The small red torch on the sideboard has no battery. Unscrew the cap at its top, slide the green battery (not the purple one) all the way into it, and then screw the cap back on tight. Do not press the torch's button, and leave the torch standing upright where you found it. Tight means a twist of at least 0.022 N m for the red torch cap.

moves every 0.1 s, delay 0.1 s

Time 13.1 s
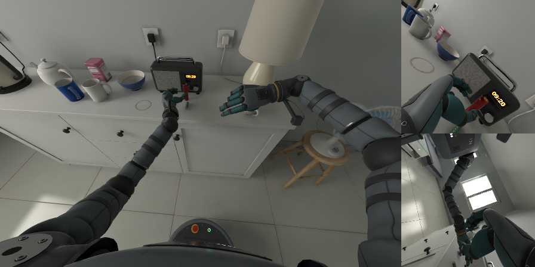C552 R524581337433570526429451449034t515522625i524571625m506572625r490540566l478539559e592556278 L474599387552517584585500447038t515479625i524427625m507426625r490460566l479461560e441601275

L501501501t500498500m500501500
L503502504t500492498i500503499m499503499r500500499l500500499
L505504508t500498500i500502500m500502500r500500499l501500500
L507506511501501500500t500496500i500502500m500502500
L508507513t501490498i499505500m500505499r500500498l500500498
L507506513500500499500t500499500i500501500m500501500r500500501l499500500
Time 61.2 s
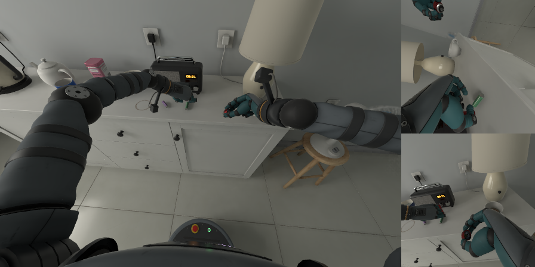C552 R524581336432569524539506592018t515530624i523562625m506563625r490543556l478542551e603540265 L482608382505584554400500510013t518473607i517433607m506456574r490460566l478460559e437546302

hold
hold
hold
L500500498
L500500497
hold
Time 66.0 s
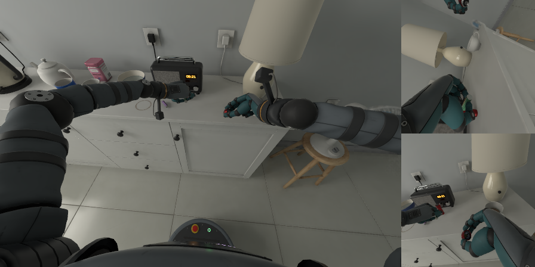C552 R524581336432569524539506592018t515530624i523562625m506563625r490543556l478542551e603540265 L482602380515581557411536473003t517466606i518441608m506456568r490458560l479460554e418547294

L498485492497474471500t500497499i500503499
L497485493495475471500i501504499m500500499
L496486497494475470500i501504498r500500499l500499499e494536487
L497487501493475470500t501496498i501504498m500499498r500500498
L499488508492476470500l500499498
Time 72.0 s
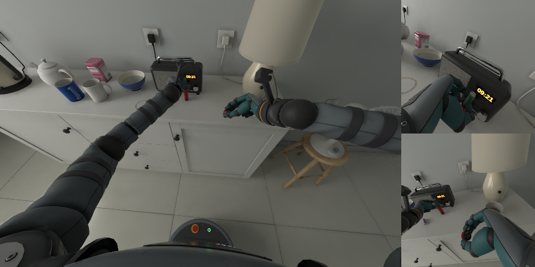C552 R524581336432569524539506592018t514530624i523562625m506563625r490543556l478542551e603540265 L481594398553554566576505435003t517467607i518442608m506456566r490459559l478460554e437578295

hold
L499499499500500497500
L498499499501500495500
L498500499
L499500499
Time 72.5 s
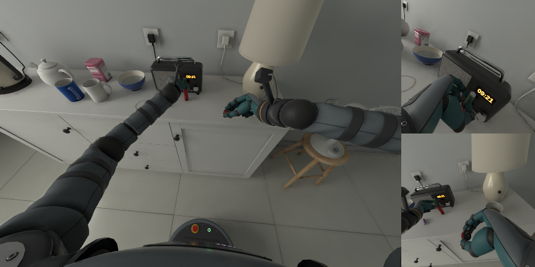C552 R524581336432569524539506592018t515530624i523562625m506563625r490543556l478542551e603540265 L481594398555551566576502435003t517467606i519442608m506456567r490459560l478460554e437578294

L499501499500499499500
Rt500512497 L500502498
L500503498500500500500
L500504498
hold
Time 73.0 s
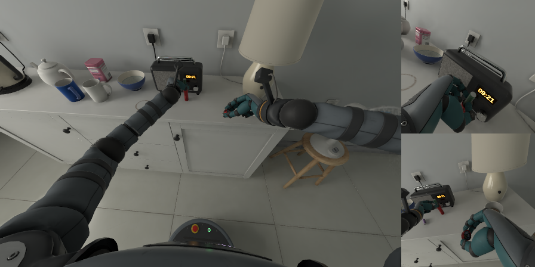C552 R524581336432569524539506592018t515529624i523562625m506563625r490543556l478542551e603540265 L481595398555551566576502435003t517467606i519442608m506456567r490459560l478460554e437579294

hold
hold
Lt501497499i500503498
hold
L500500499499500499500t500498499
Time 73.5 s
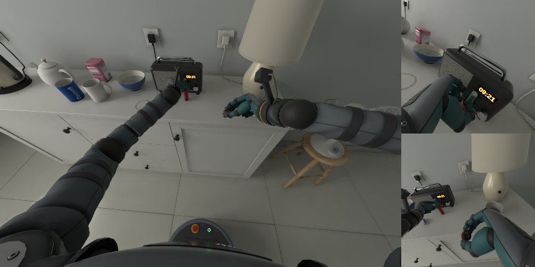C552 R524581337432569524539506592018t515529624i523562625m506563625r490543556l478542551e603540265 L481595398555551566576502435003t518467606i519442608m506456567r490459560l478460554e437579294

hold
L500499499499500499500
L500499498499500499500
hold
L500499499500500499500
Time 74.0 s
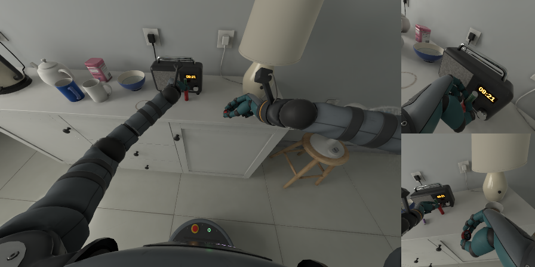C552 R524581336432569524539506592018t515529624i523562625m506563625r490543556l478542551e603540265 L481595398556551565576499435002t518467606i518442608m506456567r490459560l478460554e437579294

hold
L500499499500500499500
hold
hold
L499500498
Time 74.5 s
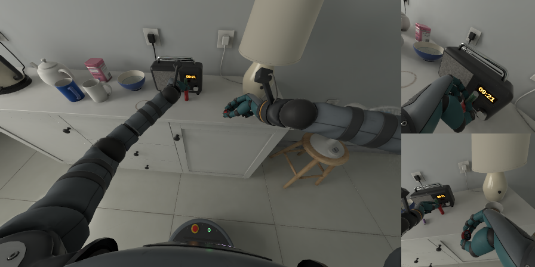C552 R524581336432569524539506592018t515529624i523562625m506563625r490543556l478542551e603540265 L481595398557551565576498435002t517466606i519442607m506456567r490459560l478460554e437579294

L499500497502500501500
L499500497505500503500
L500500497506501504500
L500499497507501503500e499504498
L500499497507500503500
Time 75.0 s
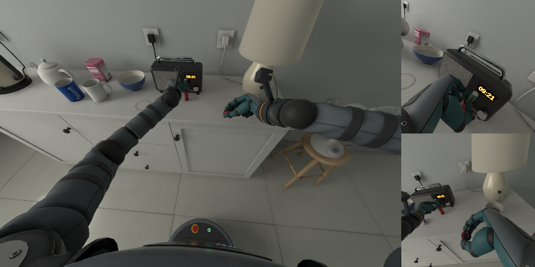C552 R524581336432569524539506592018t515529624i523562625m506563625r490543556l478542551e603540265 L481595398555548569576507435002t517466606i519443607m506456567r490459560l478460554e436581293

L500499497506500503500
Lt500497499i500501500m500500501r500500501
Rt499512497 Li500501500
Lt500499501i500501501m500500507r500501506l501501505
Lt500497501i500499501
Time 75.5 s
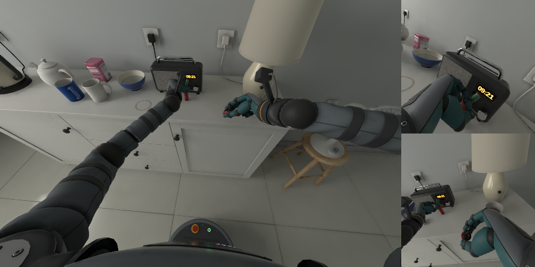C552 R524581336432569524539506592018t514529624i523562625m506563625r490543556l478542551e603540265 L481595397554546571575512435000t517464606i519444607m506456570r490459562l479460556e436582292

Lt500496501
Lt500496500m500500501
Lt500496500
Lt500500499i500501499
Lt500498498i500504498m500500498r500500498l500500499
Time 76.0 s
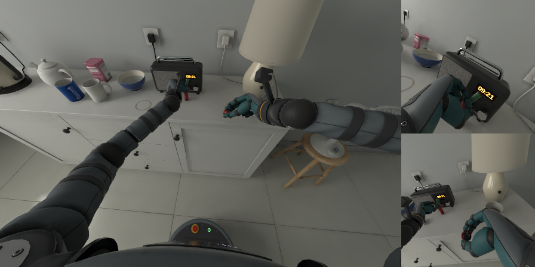C552 R524581336432569524539506592018t514529624i523562625m506563625r490543556l478542551e603540265 L481595397554546571575512435000t517459606i519443608m506456574r490460566l479461559e436582292

Li501505498m500500497r500500497l500500497
Lm500500497
Lm500500497r500500497l501500497
Rt502512497 Lt501498499m500500497r500500497
Lm500500497l500500498
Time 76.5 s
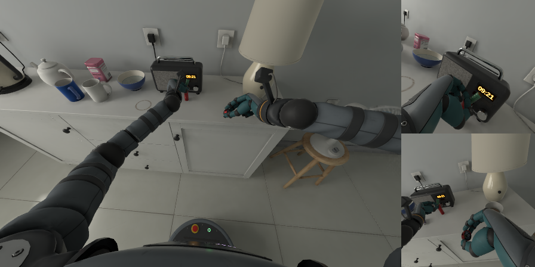C552 R524581336432569524539506592018t514529624i523562625m506563625r490543556l478542551e603540265 L481595397554546571575512435000t517458605i520447606m507456569r491460561l479461555e436582292

L499498498t500501500i499499500m500500499r499500500l500500499
L498496497t500508501i499492501m500500503r500500502l500500502
L499495497t500512501i498487501m500500506r500501503l500500504
L501494499t499513501i498488501r500500502l500501503
L502494500501501501500t500509501r500500502l500500502
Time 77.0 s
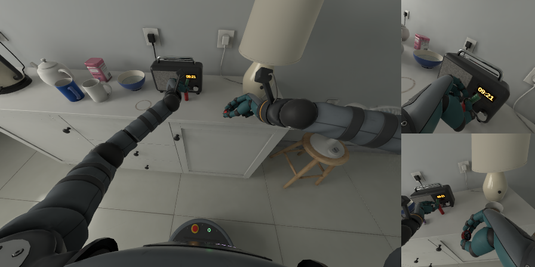C552 R524581336432569524539506592018t515529624i523562625m506563625r490543556l478542551e603540265 L481593397554546571575512435009t517470606i517435608m507456573r490460563l479461558e436582292

L502495500r500500502l500500502
L502496501501500501500t500502500i500499500
L502498501r500500502
L503499502
L504499503501501501500
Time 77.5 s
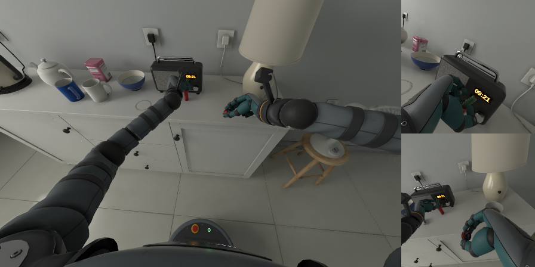C552 R524581336432569524539506592018t515529624i523562625m506563625r490543556l478542551e603540265 L483592398553546571575514435015t517474606i517432608m507456574r490460566l479461560e437581293

L505498504
L505498503501500501500
L503498502
L501499500
hold
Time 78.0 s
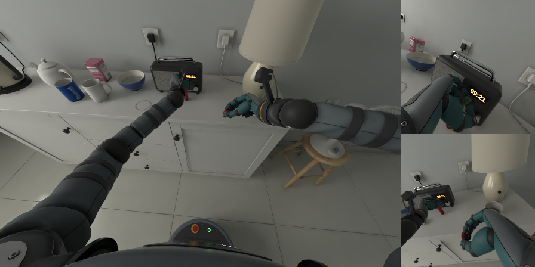C552 R524581336432569524539506592018t515529624i523562625m506563625r490543556l478542551e603540265 L485591400553545572574516435015t517474606i517432608m507456574r490460566l479461560e440580294

hold
Lt500499500i500502500
Lt500495500i500505500
hold
Li501505500
Li501505500
Lt500499500i501505500
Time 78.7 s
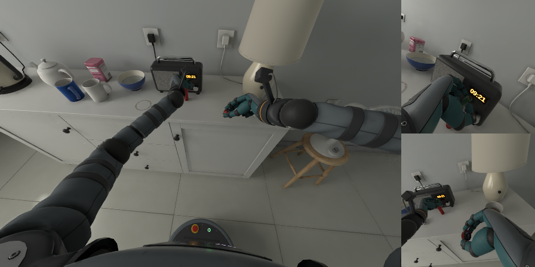C552 R524581336432569524539506592018t515529624i523562625m506563625r490543556l478542551e603540265 L485591400553545572574516435007t517469606i518438608m507456574r490460566l479461560e440580294

Lt500498500i500505500
Lt500497500i500505500
Lt500500499i500501499
Lt501498498i501503497m500500499r500499498l500500499
Lt501497498m500500497r500500497l501500497
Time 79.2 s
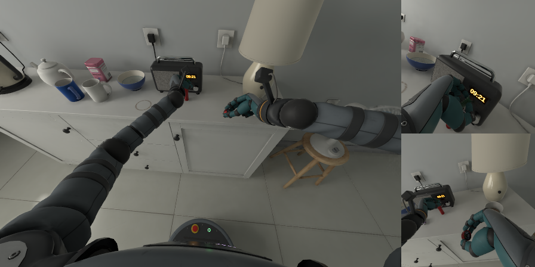C552 R524581336432569524539506592018t515529624i523562625m506563625r490543556l478542551e603540265 L485591400553545572574516435004t517469606i518442608m507456574r490460566l479461560e440580294

Lt501496499i501504499
Lt500497499m500500497r500500497l501499497
Lm500500497r500500497
Li500504498m500500497r500500497l500500498
Lm500500497r500500497l500500498
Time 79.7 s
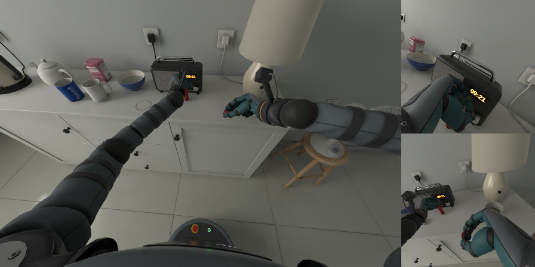C552 R524581336432569524539506592018t515529624i523562625m506563625r490543556l478542551e603540265 L485591400553545572574516435003t518467606i519442608m507456569r491460561l479460556e440580294

L499499498501500497500
L498499498502500494500m500500497r499499498l500499498
L497498498503500492500
L497498498504500491500
L497500498503500491500m500499499r500499499l500499499
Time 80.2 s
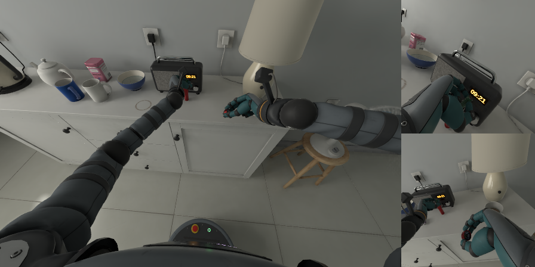C552 R524581336432569524539506592018t515529624i523562625m506563625r490543556l478542551e603540265 L484591400557538573575511435002t518467606i518442608m507456565r490459558l479459553e439583292

L498500498503500492500
L498500498503500492500
L497501498503500492500
L497502498503500493500
L497502497503500494500
